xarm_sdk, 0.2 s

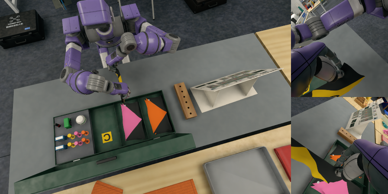R 566 3 203, 0 -10 -99, 1 99 -10, 0, tips 15 45 122, 22 56 125, 4 60 123, -13 54 122. L 380 6 205, 0 0 -100, 1 100 0, 0, tips 17 -47 122, 21 -62 124, 3 -52 126, -13 -54 121. Base. Camera 949 53 1022, -37 8 -93, 27 96 -2
right.set_servo_cartesian([566.5, 2.5, 203.1, -174.3, -0.1, 179.4])
right.set_gripper_position(0)
right.move_thumb(14.9, 44.5, 121.8)
right.move_index(22.4, 55.9, 125.1)
right.move_middle(4.0, 59.6, 123.0)
right.move_ring(-12.8, 54.2, 121.7)
left.set_servo_cartesian([379.9, 5.9, 204.9, -179.8, 0.1, 179.5])
left.set_gripper_position(0)
left.move_thumb(16.6, -47.3, 122.1)
left.move_index(20.8, -62.2, 124.0)
left.move_middle(3.1, -51.8, 126.1)
left.move_ring(-12.7, -53.8, 121.3)
base.move(0.0, 0.0, 0.0)

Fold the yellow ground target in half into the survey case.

right.set_servo_cartesian([567.3, 1.5, 202.8, -174.3, -0.1, 179.5])
right.move_thumb(16.8, 57.6, 116.0)
right.move_index(20.6, 43.5, 120.1)
right.move_middle(4.1, 58.6, 122.9)
right.move_ring(-12.8, 54.6, 121.7)
left.set_servo_cartesian([380.3, 4.9, 204.6, -179.9, 0.0, 179.5])
left.move_thumb(17.5, -61.3, 115.4)
left.move_index(20.9, -57.8, 122.7)
left.move_middle(4.4, -43.5, 122.3)
left.move_ring(-12.7, -54.6, 121.3)
base.move(32.4, -32.8, -0.1)
